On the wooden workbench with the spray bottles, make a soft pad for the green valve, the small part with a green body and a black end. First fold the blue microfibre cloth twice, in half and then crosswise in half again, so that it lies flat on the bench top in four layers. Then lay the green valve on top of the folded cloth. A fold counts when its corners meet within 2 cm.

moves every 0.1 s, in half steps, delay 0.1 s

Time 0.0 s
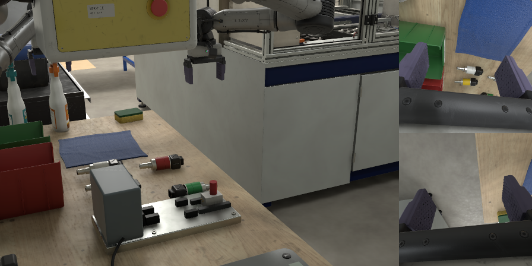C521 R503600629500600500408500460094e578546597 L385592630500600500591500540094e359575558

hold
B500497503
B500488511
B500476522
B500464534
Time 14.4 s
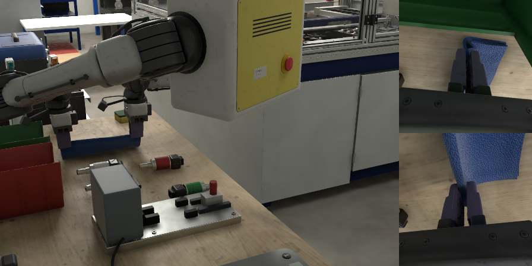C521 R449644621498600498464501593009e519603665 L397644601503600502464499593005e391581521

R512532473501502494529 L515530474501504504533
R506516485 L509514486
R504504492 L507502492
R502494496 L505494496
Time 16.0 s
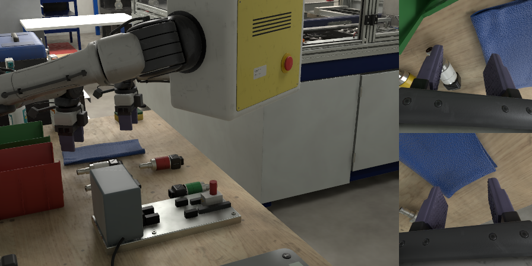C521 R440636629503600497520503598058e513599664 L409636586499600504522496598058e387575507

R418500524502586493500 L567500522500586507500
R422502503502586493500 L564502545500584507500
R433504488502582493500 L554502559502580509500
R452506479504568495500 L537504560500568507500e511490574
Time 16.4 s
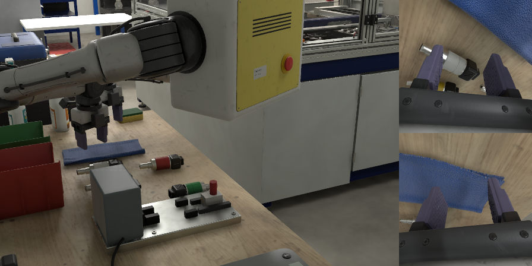C521 R424636635506600494573500568058e500598656 L423636590497600507574498567058e388574516

R470506477504548495500 L522504549499550506500
R485504484503526498500 L509502528500528503500
hold
L500500500500500500500
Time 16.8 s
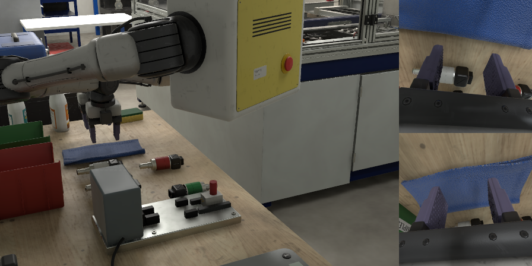C521 R417637631508599493593495536058e493598649 L428636600495600508594502534058e390573528

hold
R502504499 L500504503
R502526493500500503500 L498526507500498500500
R505550486499498506500 L498550511499494498500
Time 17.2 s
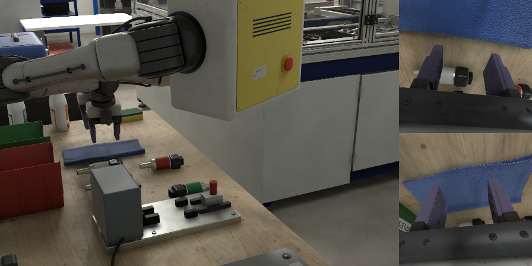C521 R417637630507599493593495536058e493599649 L428636601495600508594502534058e390573528

R508560484499496506500 L500562513499494496500
R506558485499496506500 L498558514500494497500
R503544490 L496546508
R501534494500500503500 L496534505500498500500
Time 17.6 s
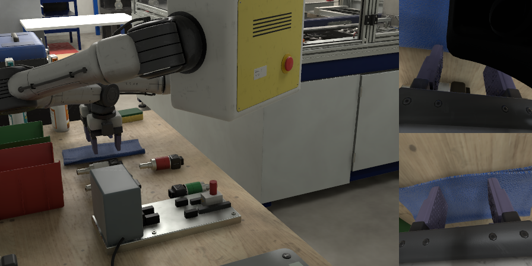C521 R418648628504600493593499538058e496604647 L428648603497600507593500537058e392580530

R499520496 L500522503
R499514498498500501481 L500514500500500500490
R500508500 L500508500500500500490
R502506499500500500490 L502506499500498500490
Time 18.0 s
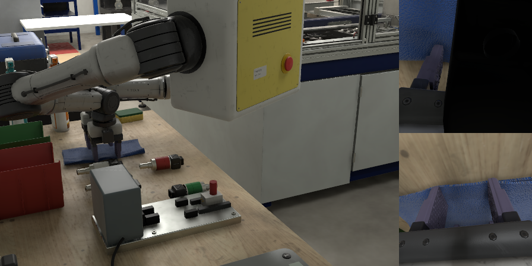C521 R418653627503600492592500538058e497606646 L427653604497600507592500538058e394583531

R503504500500500500490 L502502499500498500490
R503502500500500500490 L500502497500500500490
R503504500500500500490 L500502497500500500490
R502504499500500500490 L502504499500500500490
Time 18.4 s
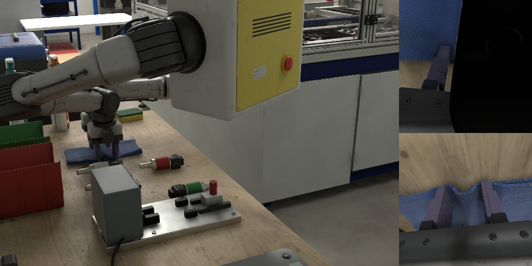C521 R418653627502600492592501538044e497606646 L427653604496600508592500539039e394583531

R500504500500500500490 L502502499499500498490
R500502500500500500490 L502502499499500498490
R502502499502500499490 L500502497500500500490
L500502497500500500490
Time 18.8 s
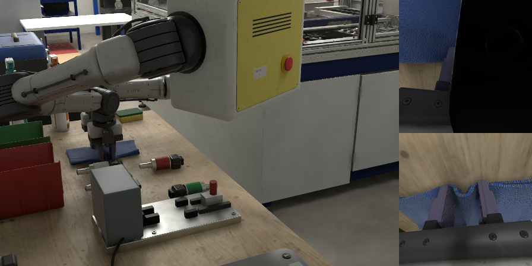C521 R418653627502600492592501538034e497606646 L427653604497600507592500539020e394583531

L500502497500500500491
R501504502500500500490 L502502499500500500493
R501504502500500500490 L502502499500500500493
R503502500500500500491 L502502499499500498495
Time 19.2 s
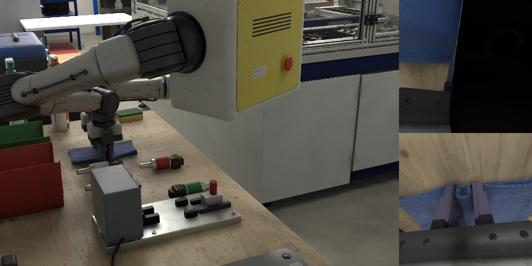C521 R418653627503600493592500538018e497606646 L427653604497600508592500539010e394583530

R503502500500500500492 L502502499499500498495
R503504500500500500494 L502504499500500500495
R501504502499500498495
R501504502499500498495
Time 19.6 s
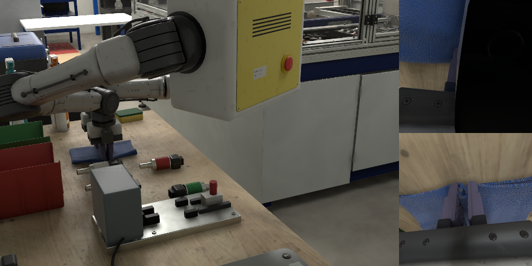C521 R418653627502600493592501539010e497606646 L427653604497600508592500539010e394583530

L502502499
R503500500 L502500499
R503488500503502500500 L503488498497502500500e496486505
R503472500 L503472498
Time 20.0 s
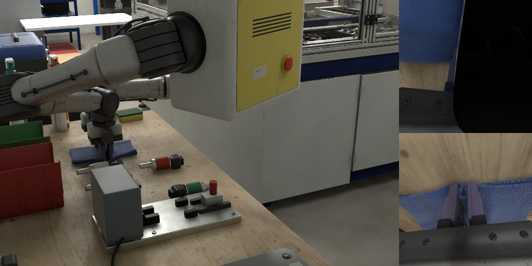C521 R418653627503600492592500539010e497606646 L427653604497600508592500539010e394583530

R497446500 L498444497
R489422498 L489424496
R477406492 L478408491
R469404488 L469406488e478442474
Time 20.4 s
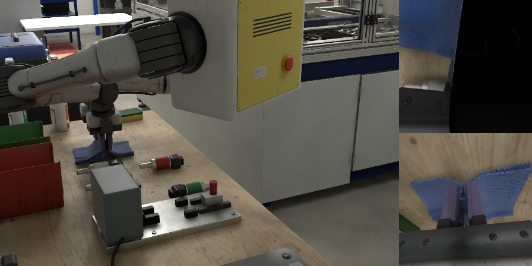C521 R417643626503600493592500538010e496602648 L427643603497600507592500538010e391577530

R462412483 L462414483e480444470
R457424482e453442490 L457426482e483450468
R457446482e456446485 L458448481
R461464484 L462466486
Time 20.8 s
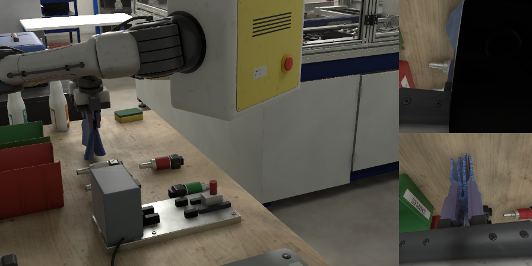C521 R410625623503600493592500538010e487592647 L419625600497600507592500538010e387566524

R477484490 L477484490
hold
hold
L501500502
